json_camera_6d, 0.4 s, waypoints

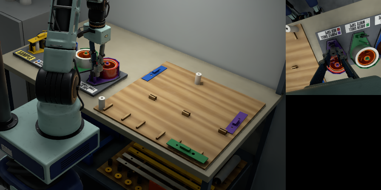R -190 -121 1678, -7 82 56, -79 -39 47, 23. Base. Camera 954, 7 -82 -57
{"arm": {"position": [-0.190, -0.121, 1.678], "rotation": [-0.605, 0.412, -0.681, -0.793, -0.388, 0.470], "gripper": 0.023}, "base": [0.000, 0.000, 0.000]}

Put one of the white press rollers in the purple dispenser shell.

{"arm": {"position": [-0.192, -0.105, 1.689], "rotation": [-0.606, 0.415, -0.679, -0.793, -0.390, 0.469], "gripper": 0.000}, "base": [0.000, 0.000, 0.000]}
